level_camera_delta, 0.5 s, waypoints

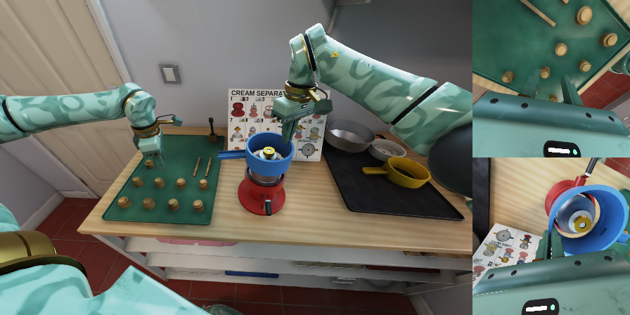R 147 271 373, 0 100 0, -86 0 -50, 4. L -252 377 381, 0 100 0, 29 0 -96, 42. Base. Head 23 43. Camera 505, 0 68 73, 100 0 0

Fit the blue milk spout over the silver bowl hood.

R500540500500499501496 L499500500500500500500 B500500500
